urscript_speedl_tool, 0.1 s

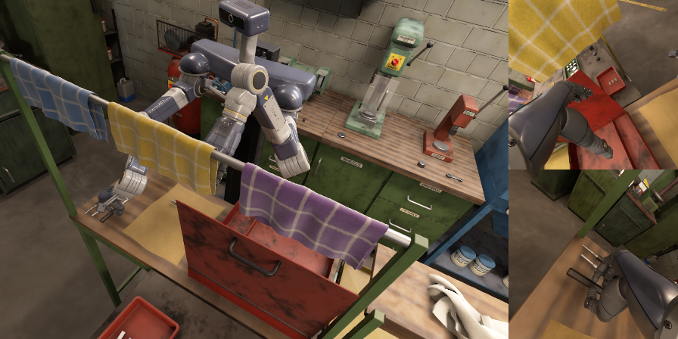R -391 847 633, 0 100 0, -90 0 44, 2, tips 18 34 106, 19 57 108, 7 45 65, -10 41 58, -21 41 52. L -35 474 520, 0 100 0, 44 0 90, 96, tips 15 12 123, 21 -106 124, 4 -106 125, -13 -107 122, -28 -104 102. Base. Camera 873, 10 66 74, 99 -15 0

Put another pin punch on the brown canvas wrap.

speedl(in_tool([-0.003, 0.005, -0.005, 0.00, 0.00, 0.00]), a=5) # right
rq_move(254) # right
set_thumb([0.000, 0.000, 0.000]) # right
set_index([0.000, 0.000, 0.000]) # right
set_middle([0.000, 0.000, 0.000]) # right
set_ring([0.000, 0.000, 0.000]) # right
set_little([0.000, 0.000, 0.000]) # right
speedl(in_tool([0.000, 0.000, 0.000, 0.00, 0.00, 0.00]), a=5) # left
rq_move(0) # left
set_thumb([0.000, 0.000, 0.000]) # left
set_index([0.000, 0.000, 0.000]) # left
set_middle([0.000, 0.000, 0.000]) # left
set_ring([0.000, 0.000, 0.000]) # left
set_little([0.000, 0.000, 0.000]) # left
set_base([0.000, 0.000, 0.00])
